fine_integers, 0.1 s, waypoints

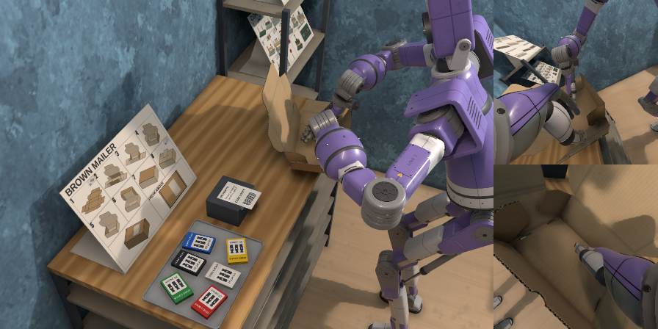R 391 -58 845, -30 -12 -95, 86 39 -32, 30, tips 55 104 74, 27 144 97, 4 154 102, -18 145 97. L 355 176 992, 3 -9 -100, -22 97 -9, 31, tips 15 -23 125, 22 -70 125, 4 -70 125, -13 -70 122. Base. Camera 67 1389 2067, 30 -66 -68, -91 -41 0
39085,-5825,84509,-15929,-24507,3969,2997,5490,10374,7408,2696,14391,9679,439,15350,10158,-1769,14528,9713,35506,17631,99165,-3527,31019,-1431,3132,1477,-2337,12459,2153,-6972,12479,389,-6965,12548,-1285,-6999,12157,0,0,0

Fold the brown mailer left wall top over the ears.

38416,-6155,83264,-15549,-23858,5084,1491,5500,10368,7410,2624,14362,9711,537,13126,12066,-1779,14557,9682,35758,18863,100153,-3512,30888,-2692,3137,1468,-2343,12462,2155,-6965,12480,387,-6960,12551,-1288,-7003,12154,10,48,-3
